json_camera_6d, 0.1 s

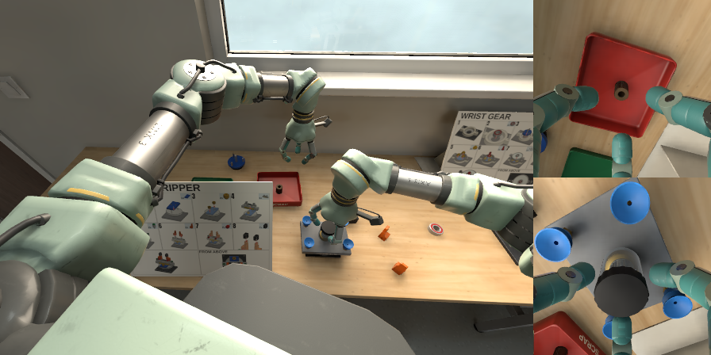R 181 144 610, 0 66 75, -86 38 -33, 51, tips 0 -33 147, 28 17 146, -29 17 147. L 103 -72 716, 0 66 76, 75 50 -44, 44, tips 0 30 147, 26 -15 147, -26 -15 147. Base. Head 21 49. Camera 1523, 0 -66 -75
{"right": {"position": [0.181, 0.144, 0.610], "rotation": [0.507, 0.649, -0.568, -0.862, 0.383, -0.332], "gripper": 0.051, "thumb": [0.000, -0.033, 0.147], "index": [0.028, 0.017, 0.146], "middle": [-0.029, 0.017, 0.147]}, "left": {"position": [0.103, -0.072, 0.716], "rotation": [0.662, -0.567, 0.489, 0.749, 0.498, -0.437], "gripper": 0.044, "thumb": [0.000, 0.030, 0.147], "index": [0.026, -0.015, 0.147], "middle": [-0.026, -0.015, 0.147]}, "base": [0.000, 0.000, 0.000], "head": [0.369, 0.849]}

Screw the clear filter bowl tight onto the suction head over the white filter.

{"right": {"position": [0.180, 0.144, 0.610], "rotation": [0.894, 0.335, -0.296, -0.447, 0.674, -0.588], "gripper": 0.052, "thumb": [0.000, -0.034, 0.146], "index": [0.029, 0.017, 0.146], "middle": [-0.030, 0.017, 0.147]}, "left": {"position": [0.103, -0.072, 0.716], "rotation": [0.662, -0.568, 0.489, 0.749, 0.498, -0.437], "gripper": 0.044, "thumb": [0.000, 0.031, 0.147], "index": [0.026, -0.015, 0.147], "middle": [-0.026, -0.015, 0.147]}, "base": [0.000, 0.000, 0.000], "head": [0.368, 0.849]}
